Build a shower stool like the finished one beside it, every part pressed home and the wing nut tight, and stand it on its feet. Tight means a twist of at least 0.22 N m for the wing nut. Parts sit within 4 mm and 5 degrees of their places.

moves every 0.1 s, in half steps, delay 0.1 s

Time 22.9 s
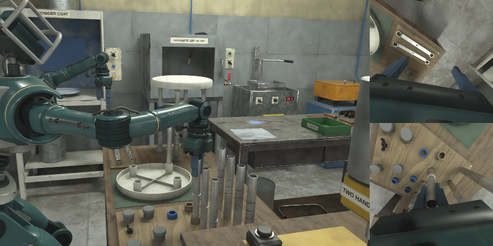C515 R512610502500600500550500586021e456559451 L396584671500600500441500581110e328561663

hold
R500488500
R500472500
R500454500
R498444501
R493438508
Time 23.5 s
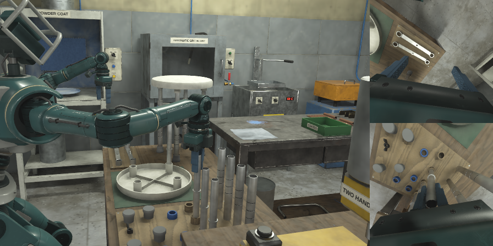C515 R512605502500600500550500586021e456558451 L396584671500600500441500581110e328561663

R488436520e507478512
R473454539
R461474555
R453490566
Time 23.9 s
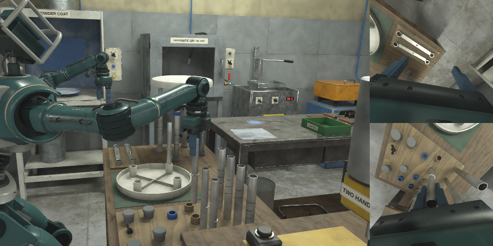C515 R509593506500600500550500586021e457554453 L396584671500600500441500581110e328560663

R452494571
R448500573
R446500574e514488531
R447502576
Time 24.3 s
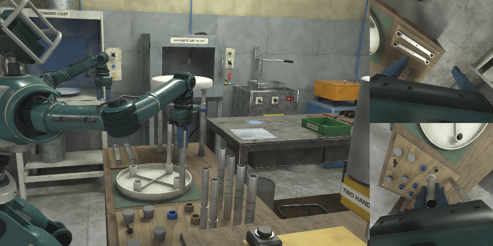C515 R498591521501600500550500586021e460553458 L396584671500600500441500581110e328560663

R447500576
R448502577
R447502576
R447502576
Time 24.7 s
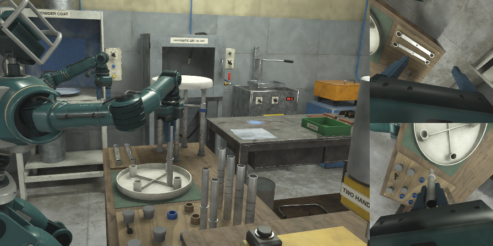C515 R487592537500600500550500586021e463551467 L396584671500600500441500581110e329561663

R449500575
R448500573e511484560
R448498573
R446498569
